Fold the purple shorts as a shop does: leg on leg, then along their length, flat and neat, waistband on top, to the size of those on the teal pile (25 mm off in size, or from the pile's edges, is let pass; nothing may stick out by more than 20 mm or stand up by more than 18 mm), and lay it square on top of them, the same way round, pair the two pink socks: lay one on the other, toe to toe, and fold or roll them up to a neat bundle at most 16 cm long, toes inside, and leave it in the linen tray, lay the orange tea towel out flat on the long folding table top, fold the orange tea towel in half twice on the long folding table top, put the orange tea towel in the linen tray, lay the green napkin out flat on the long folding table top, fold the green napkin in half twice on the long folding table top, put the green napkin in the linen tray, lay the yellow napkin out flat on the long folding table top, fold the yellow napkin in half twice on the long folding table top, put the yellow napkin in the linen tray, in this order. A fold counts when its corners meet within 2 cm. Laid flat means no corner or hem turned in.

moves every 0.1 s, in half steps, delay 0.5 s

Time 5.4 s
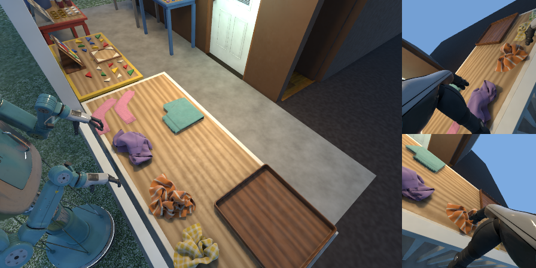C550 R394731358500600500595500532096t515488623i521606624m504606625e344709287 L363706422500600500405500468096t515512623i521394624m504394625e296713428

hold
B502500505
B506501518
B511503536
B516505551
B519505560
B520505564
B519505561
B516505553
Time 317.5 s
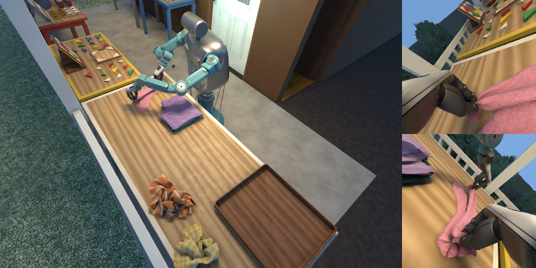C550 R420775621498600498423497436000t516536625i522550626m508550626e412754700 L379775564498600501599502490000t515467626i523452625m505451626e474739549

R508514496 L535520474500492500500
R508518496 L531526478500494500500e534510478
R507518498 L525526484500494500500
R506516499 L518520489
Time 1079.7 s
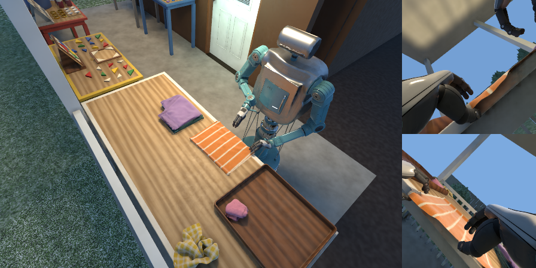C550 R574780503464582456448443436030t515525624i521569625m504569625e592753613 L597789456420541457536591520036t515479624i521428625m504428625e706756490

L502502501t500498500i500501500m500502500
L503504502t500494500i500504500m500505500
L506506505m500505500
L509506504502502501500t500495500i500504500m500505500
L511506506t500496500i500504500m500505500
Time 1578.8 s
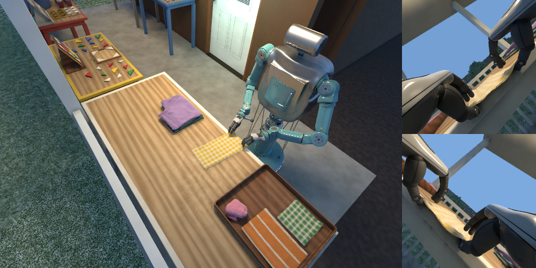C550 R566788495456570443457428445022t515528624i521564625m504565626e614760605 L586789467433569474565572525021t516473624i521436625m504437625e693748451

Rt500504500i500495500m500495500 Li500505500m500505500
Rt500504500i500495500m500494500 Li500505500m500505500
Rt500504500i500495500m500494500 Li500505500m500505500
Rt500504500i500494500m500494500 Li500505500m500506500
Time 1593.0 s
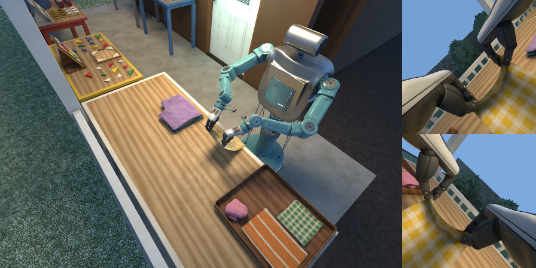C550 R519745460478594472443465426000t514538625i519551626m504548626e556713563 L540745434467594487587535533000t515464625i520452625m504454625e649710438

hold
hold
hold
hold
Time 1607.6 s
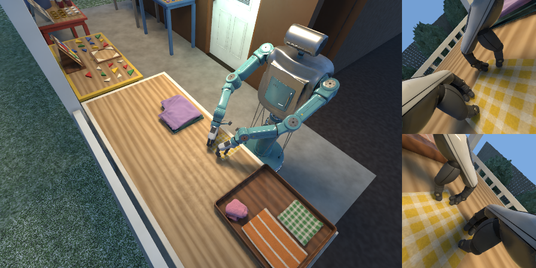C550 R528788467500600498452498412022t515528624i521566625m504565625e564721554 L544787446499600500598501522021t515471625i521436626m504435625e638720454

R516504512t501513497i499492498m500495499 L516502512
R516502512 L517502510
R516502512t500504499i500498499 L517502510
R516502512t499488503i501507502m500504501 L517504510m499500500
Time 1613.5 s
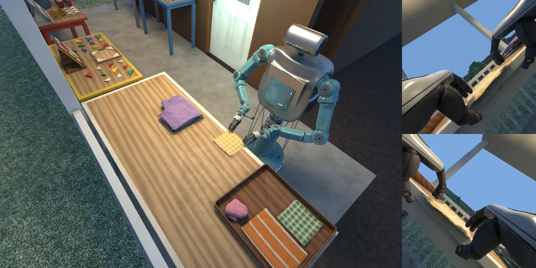C550 R567791502456570443457428445046t515516624i521577625m504578625e588751611 L589791473433570474565572525046t515484625i521423626m504423625e697751457

R495500494
hold
L500500500
hold
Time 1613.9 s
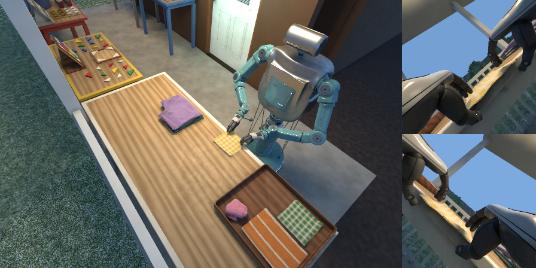C550 R563791497456570443458428445046t515516624i521577625m504578625e587751606 L583791470433570474565571526046t515484625i521423626m504423625e692751457

hold
R502496501t500505500i500495500m500495500 L502498501t500493500i500506500m501505500
R503494502i500490500 L505494504m501510500
R504492505500502500500t500505500i500496500m500495500 L506492502t500494500i500506500m500505500
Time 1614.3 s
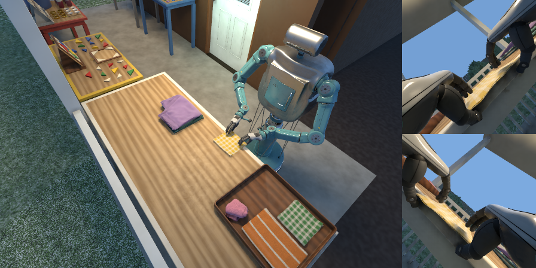C550 R562791496456570443458428445046t515516624i521577625m504578625e586751605 L582791470433570474565571526046t515484625i521423626m504423625e691751457

R504492505t500504500i500496500m500495500 L506492502499500502500t500495500i500505500m500505500
R504492505t500504500i500497500m500495500 L505492504t500496499i500504499m500501500
R504494505t500504500 L505492504t500499500i500503500m500502500
R505496504i500499500 Lt500497499i500503499
Rt500508498i499496499m500497499 Lt501491498i500506499m500503499
Rt500502500i500499500m500499500 Lt500499500i500499500m500501500
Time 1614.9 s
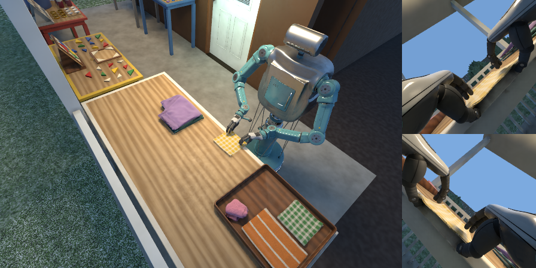C550 R562789496456570444457428445035t515521624i521571625m504572625e587751607 L583790470433570474565571526032t515477625i521429626m504430625e692751456

Lt500502501
Rt500497501i500502501 Li500497501
hold
R500498500t500504500i500496500m500495500 Lt500496500i500504500m500504500
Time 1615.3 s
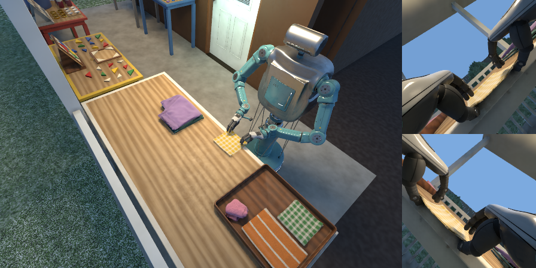C550 R563788497456570444457428445028t516525624i521567625m504568625e587751607 L583789470433569474565572525025t515473624i521434625m504432625e693751456

R502496504t500506500i500494500 L503496502t500494500i500506500m500505500
R502496507i500494500m500495500 L506494502i500506500m500505500
R502498507498498499500t500505500i500495500m500495500 L508494503t500495500i500506500m500505500
R502496504t500505500i500494500m500495500 L506496502501500498500t500496500i500506500m500505500
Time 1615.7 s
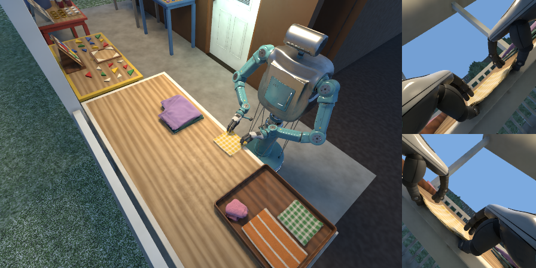C550 R563788497456570444457428445026t515527624i521567625m504567625e587751607 L583789470433569474565572525025t515473624i521433625m504433625e693751456

R500498503t500505500i500494500m500494500 L503498502t500496500i500506500m500505500
Rt499505500i500494500m500494500 Lt500495500i500506500m500505500
R500500500t499505500i500494500m500494500 Lt500495500i500506500m500505500
Rt500505500i500493500m500494500 Lt500495500i500507499m500505500
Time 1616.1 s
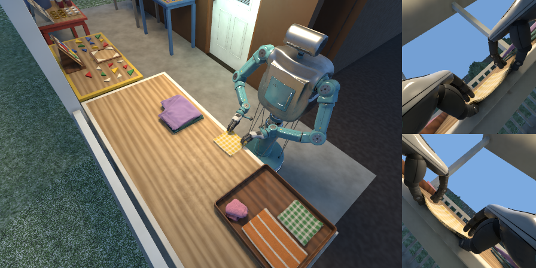C550 R563788498456570444457428445015t516532625i521561626m504562625e587751609 L584788471433569474565572525014t515468624i521439626m504438625e694750456

Rt500507499i500492498m500494499 Lt500494500i500508498m500506500
Ri500495498m501497499 Lm500506499
Rt500513496i499492497m501495497 Lt500496499i500504499m500507499
Rt501520494i498489496m501494497 Lt500488496i499507497m500504498
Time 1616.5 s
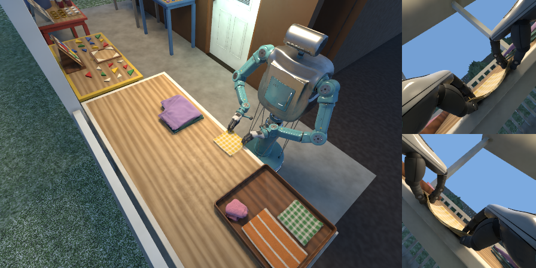C550 R564787499456570443457428445003t515537625i521555626m504555626e586751609 L585788471433570474565571526003t515463625i521445626m504444625e694750456

Rt502523492i498487495m500492496 Lt501481494i498511496m500505497
Lt502475491i498514494m501506495
Lm501507496
hold
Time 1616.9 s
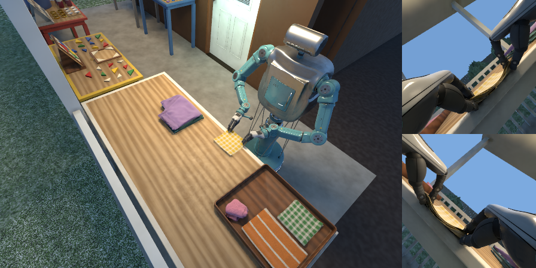C550 R564787499456569443457428445001t515536626i522551626m504552627e587751609 L585787471433570474565571526001t515464627i522448626m504448627e694750456

hold
R498486499504500498500e487494500 L497484500500500497500
R497468498505500496500 L493466500501500496500
R493450492508500496500 L486448495503500492500
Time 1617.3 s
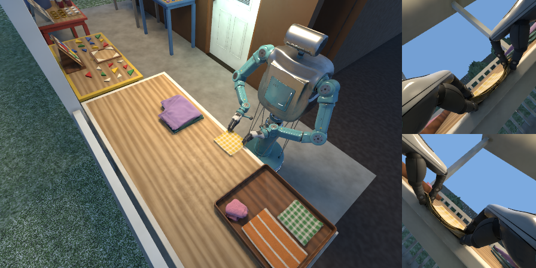C550 R564787498456569443457428445000t515536626i520551626m503551626e587751609 L585787471433570474565571526000t515464626i521449626m504449626e694750456

R488438489509502494500 L484438491503500492500e486480469
R485432484509500494500 L481434486504502491500
R482432481508500493500 L479434482503500490500
R477434480508500493500e455474476 L477434480503500490500
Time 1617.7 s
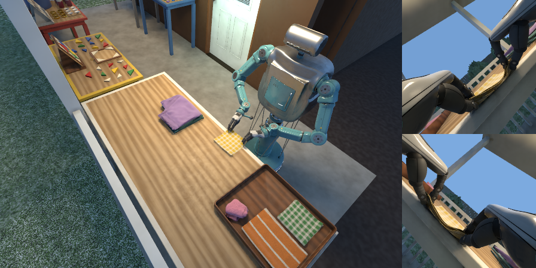C550 R564784498457571444457430444000t515536626i520551626m503551626e585750609 L584784471434571474566570526000t515463626i522449626m504449626e694750455

R474436478508500493500 L476438479504500491500
R474438478508500496500 L474438478504500491500
R475436476506500495500 L476436479503500492500
R477434478506500495500 L476434479503500492500e463464469
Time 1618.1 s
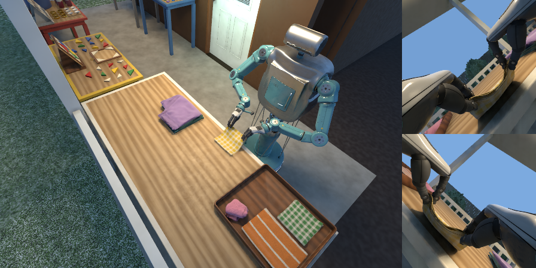C550 R561771495460576449453435440000t515537626i520551626m503551626e578746607 L580771468439576477571565527000t515463626i522449626m504449626e690745449

R475432476506500495500 L476438479503500492500
R472434474506500495500e460462460 L472440477503500492500
R472438471506500495500 L471440476502500494500
R468440469505500496500 L470440470502500494500
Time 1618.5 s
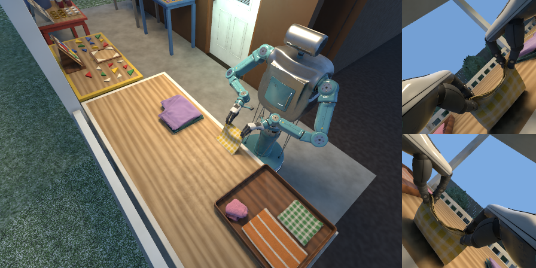C550 R556758491463580453451440436000t515537626i520551626m503551626e570741601 L575758464444580479575560529000t515463626i522449626m504449626e683740443

R467442468505500496500 L471442466502500494500
R464450465505500496500 L466448462502500494500
R465460463504500495500 L462456461502500494500e466458485
R468472469502500497500 L464468468
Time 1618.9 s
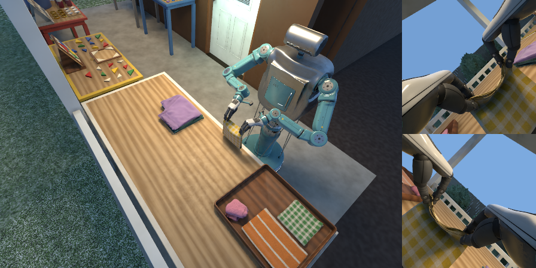C550 R550744486466584457449445434000t515537626i520551626m503551626e562734593 L570745460448583480578555530000t515463626i522449626m504449626e675733438

R475480476 L474478478501500498500
R487488488 L487490490
R495494496500500500500 L495494496
hold
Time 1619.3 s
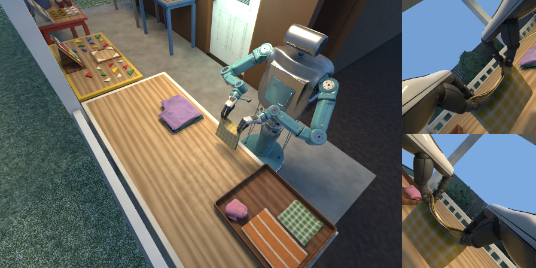C550 R543734479469586460447449432000t515537626i520551626m503551626e557727584 L563735452453586482580551531000t515463626i522449626m504449626e668724434

L500500500
hold
hold
hold
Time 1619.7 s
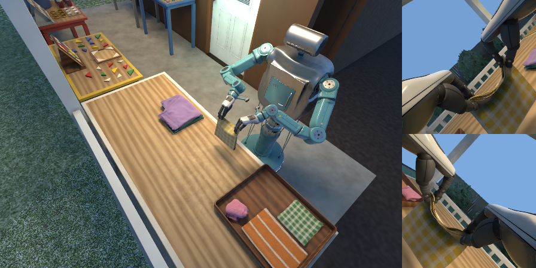C550 R540731475470587461447450431000t515537626i520551626m503551626e556724581 L559732449453587482581550531000t515463626i522449626m504449626e665722434

hold
hold
hold
hold
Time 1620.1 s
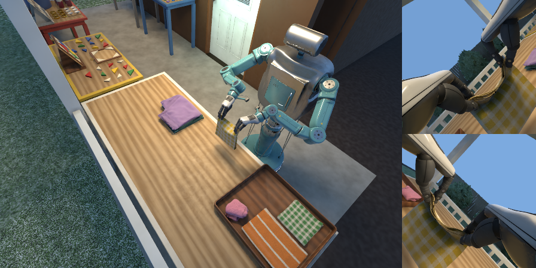C550 R540731475470587461447450431000t515537626i520551626m503551626e556724580 L559732449453587482581550531000t515463626i522449626m504449626e665722434

hold
hold
hold
B501501500
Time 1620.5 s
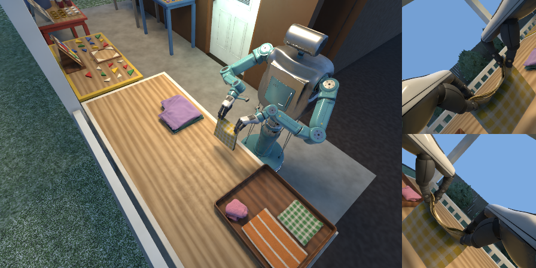C550 R540731475470587461447450431000t515537626i520551626m503551626e556724581 L559732449453587482581550531000t515463626i522449626m504449626e666722434

B501507500
B502516500
B503527500
B504536500
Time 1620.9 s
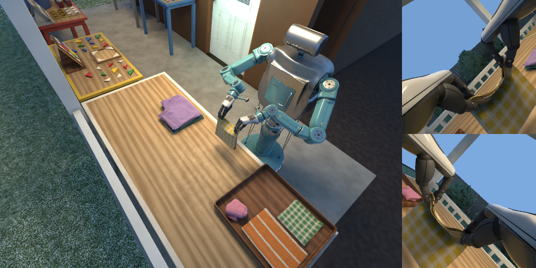C550 R540731475470587461447450431000t515537626i520551626m503551626e556724581 L559732449453587482581550531000t515463626i522449626m504449626e666722434

B505544500
B506551500
B507557500
B507561500
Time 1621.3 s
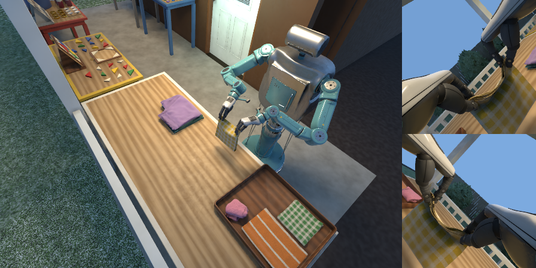C550 R543731470470587460447450431000t515537626i520551626m503551626e559724575 L562732444453587482581550531000t515463626i522449626m504449626e669722428

B508564500
B508567500
B508568501
L501500498 B508567501
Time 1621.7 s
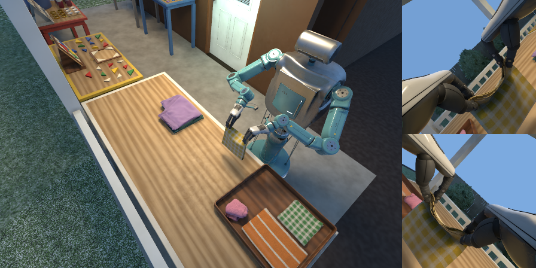C550 R554731451470587460447450431000t515537626i520551626m503551626e570724556 L573732425453587482581550531000t515463626i522449626m504449626e680722409

B507565500
B507561500
B507556500
B506550500
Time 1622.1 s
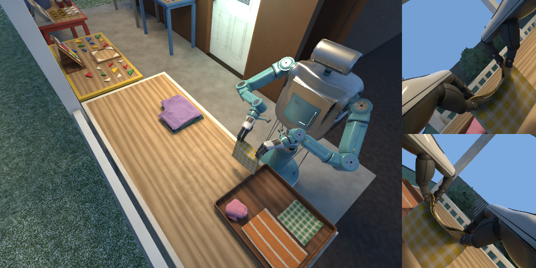C550 R568731425470587461447450431000t515537626i520551626m503551626e585724531 L588732399453587482581550531000t515463626i522449626m504449626e694722384

B505543500
B504534500
B503526500
B502517500
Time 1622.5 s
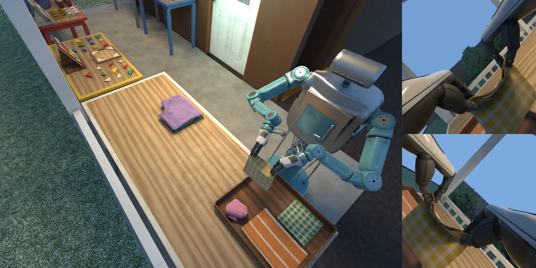C550 R582731402470587461447450431000t515537626i520551626m503551626e598724507 L602732375453586482581550531000t515463626i522449626m504449626e708722360

hold
hold
hold
hold
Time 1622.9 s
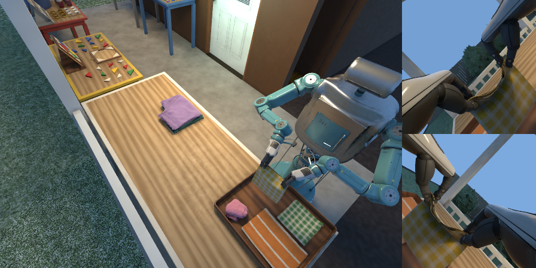C550 R590731388470587461447450431000t515537626i520551626m503551626e606724493 L610732362453587482581550531000t515463626i522449626m504449626e716722347

hold
hold
hold
hold
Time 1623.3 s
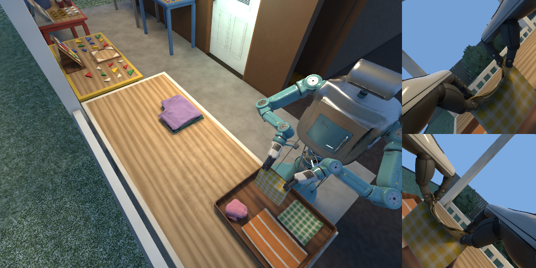C550 R591731387470587460447450431000t515537626i520551626m503551626e607724492 L611732361453587482581550531000t515463626i522449626m504449626e717722345

hold
R495508496 L495510496
R489518492 L489520492
R486528489 L485532486
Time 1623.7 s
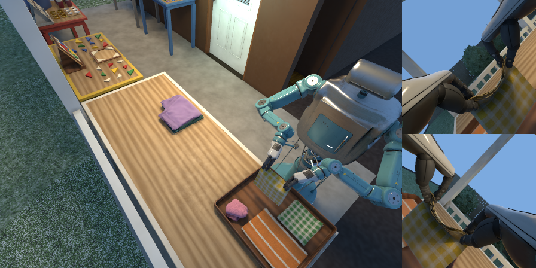C550 R591731387470587461447450431000t515537626i520551626m503551626e607724492 L611732360453587482581550531000t515463626i522449626m504449626e717722345

R485536486 L484538485
R485542486 L485540486
R488544489 L486540489
R489544492 L489542492
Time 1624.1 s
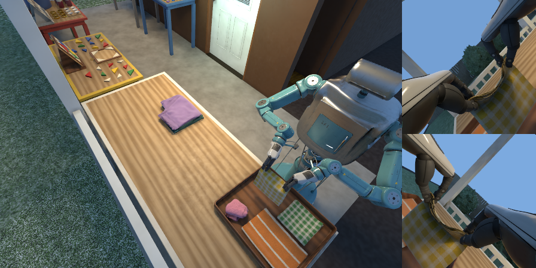C550 R590733386470587461447450431000t515537626i520551626m503551626e608725491 L610734360453587482581550531000t515463626i522449626m504449626e717722346

R492546494 L492546494
R498542499 L500542497501500498500
R506536505 L508538503
R518530516501500498500e506512515 L519530514e516512502
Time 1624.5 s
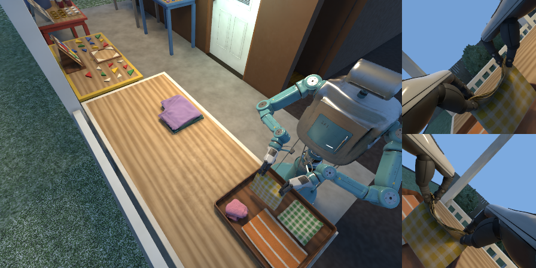C550 R587741383470587461447450431000t515537626i520551626m503551626e610728491 L606742357453587482581550531000t515463626i522449626m504449626e717725348

R532526524 L529528524500500497500
R534524528504500498500 L532524527
R531526526 L531524526502500497500
R529524524 L530524523
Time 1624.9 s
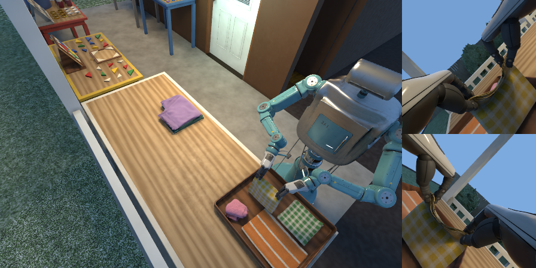C550 R586750383470587461447450431000t515537626i520551626m503551626e612731491 L606751356454587483581549532000t515463626i522449626m504449626e718729350

R531526526502500497500 L529526522501500496500
R530526523 L529526522
R530526520503500500500 L527528520
R527530520503500500500e510510517 L528528519501500498500
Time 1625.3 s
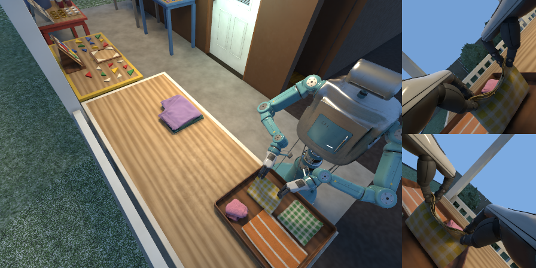C550 R593755388471588462447452430000t515537626i520551626m503551626e614735496 L612756361455588483582548532000t515463626i522449626m504449626e722732350

R524530521504500498500 L528528519502500497500
R523532522 L527530520
R524532521502500497500 L526532519501500496500
R524534518502500497500 L524532518e514508505
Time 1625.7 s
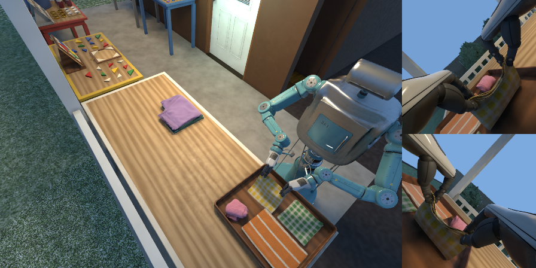C550 R599761393472589463446454430000t515537626i520551626m503551626e617738500 L619762366457589483583546532000t515463626i522449626m504449626e727736352

R522536517504500498500 L522534517501500496500
R524536518504500498500 L522534517501500496500
R524534518 L522532517502500497500
R521528516501500498500 L520526513
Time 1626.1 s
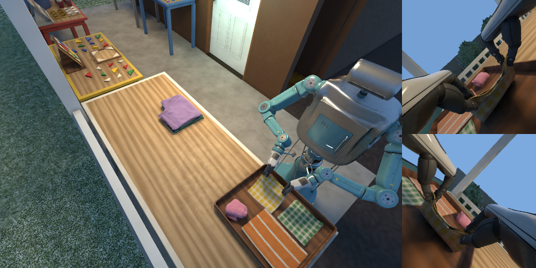C550 R604767397473590465445456429000t515537626i520551626m503551626e620741504 L624768370459590484584544532000t515463626i522449626m504449626e731739354

R514518511 L516518509501500498500
R506510505 L508510503
hold
hold
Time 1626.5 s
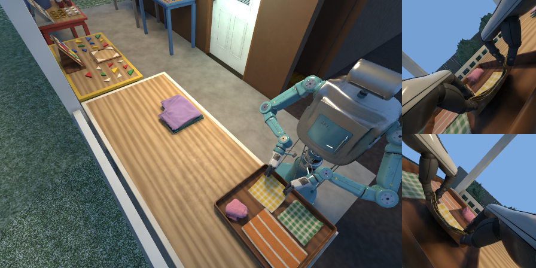C550 R609775401475591467445458428000t515537626i520551626m503551626e623743507 L629775374461591485585542533000t515463626i522449626m504449626e734741355

L500500500
hold
hold
hold
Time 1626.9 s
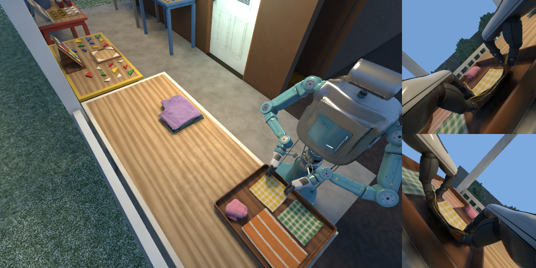C550 R611777402475591467444459428000t515537626i520551626m503551626e625745509 L631777375462591486585541533000t515463626i522449626m504449626e736742356

R502502501503500500500 L502504501
R503506502 L504508501498500499500
R503508502 L504510501
R503508502500502500500 L502510501
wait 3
R499498502 L501498498t501478492
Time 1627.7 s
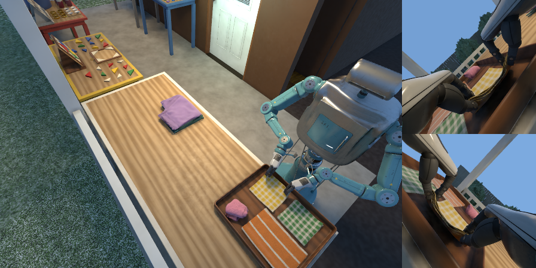C550 R612778403475591468444460427000t515537626i520551626m503551626e625745509 L632779375462591485585541533000t516463626i522449626m504449626e736742357

Rt501516494i500493497m501498497 Lt501484495i498508497m500502498
R499496502t501503497i501507501m501507499 Lt500498497i499496499m500493499
Rt500492498i501513500m501514499 L500498497t500508499i500486501m500486500
R497498500t500491499i500514499m500514500 Lt500511499i500486499m500486500
R500498500t500490500i500513498m500509500 L500496500t500511500i500488499
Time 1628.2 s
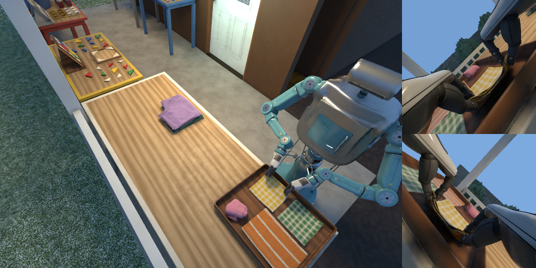C550 R612779403475591468444460428000t515537626i520551626m503551626e625745509 L632779375462591485585541533000t515463626i522449626m504449626e736742357

R500498500t500495500i500507499 Lt500505500i500495499m500497500
Rt500499500 Lt500501500i500499500
hold
hold
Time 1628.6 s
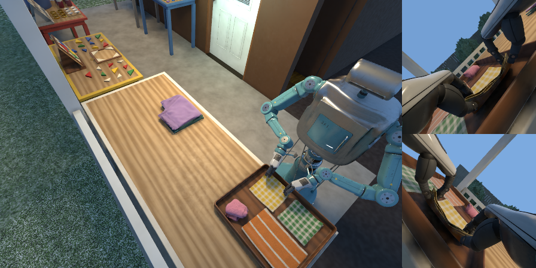C550 R612778403475591468444460428015t515532624i521560626m504563625e625745509 L632779375462591485585541533016t515468624i521438626m504437626e737742357

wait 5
R502498507 L510500500
R505494516 L518498499
R505490526e492490524 L525494496
R504486531 L529490494
R504480531 L532484494
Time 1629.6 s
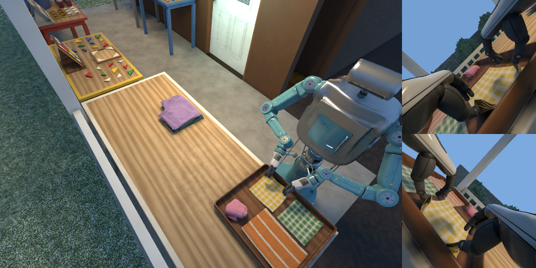C550 R612778403475591468444460428025t515527624i521567625m504567625e625745509 L632779375462591485585541533024t515473624i521434625m504433625e737742356

R506476529 L532480494
R505474524 L526476495
R506472522 L521474498e514486485
R508472519 L518472503
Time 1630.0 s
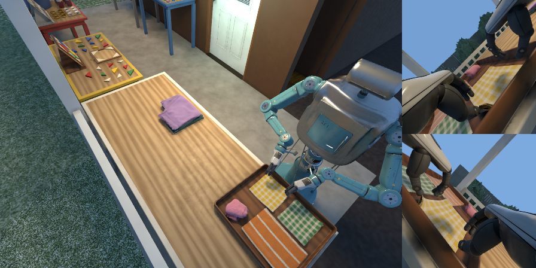C550 R613776408475591468444459428025t515527624i521567625m504567625e624743513 L637777374462591485585541533024t515473624i521434625m504433625e741741355

R508472516 L518472506
R506476512 L514476505
R504482508 L509484504
R503492502 L504492501
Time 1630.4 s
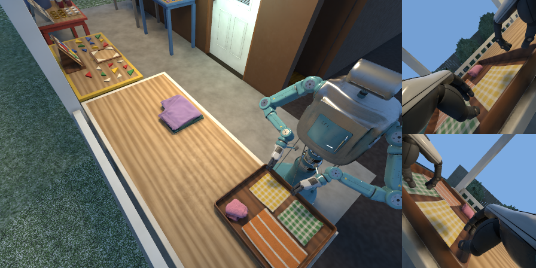C550 R614770413475591468444459428025t515527624i521567625m504567625e623741518 L642773373462591485585541533024t515473624i521434625m504433625e746738352

hold
L500498500
hold
hold
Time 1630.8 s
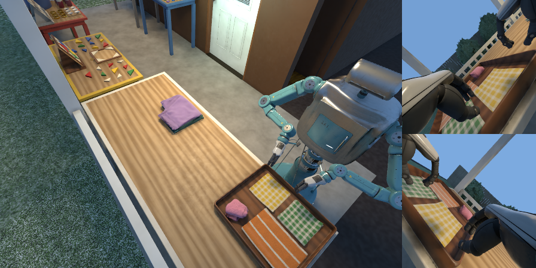C550 R615765416475591468444459428025t515527624i521567625m504567625e622740520 L645768374462591485585541533024t515473624i521434625m504433625e747737351

hold
R499488502501500498500t500494500i500506500m500506500 L501490498501498498500t500505500i500494500m500495500
R496476505502502497500t500488500i500512500m500511500 L502476494502496497500t500511500i500489500m500489500
R491464508505504496500t500483500i500516500m500516500 L504462491502494494500t500516500i500484500m500484500
